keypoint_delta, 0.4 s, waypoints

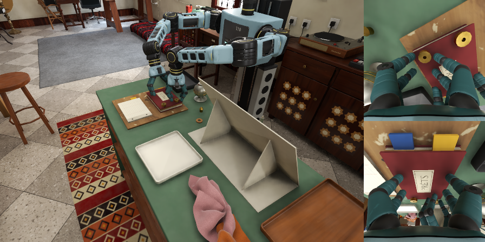R -110 565 971, 20 92 -35, 87 0 50, 80, tips 18 -48 131, 19 48 131, -19 48 131, -19 -48 131. L -28 568 914, 0 100 0, -100 0 -5, 34, tips 18 25 131, 19 -25 131, -19 -24 131, -19 24 131. Base. Camera 621, 0 62 78, 100 0 0

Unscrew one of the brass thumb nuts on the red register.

R499507500515499507489499492t500502500i500497501m500500500r500500500 L517501489531499548469499455t500501500i500500500m500500500r500500500 B500500500
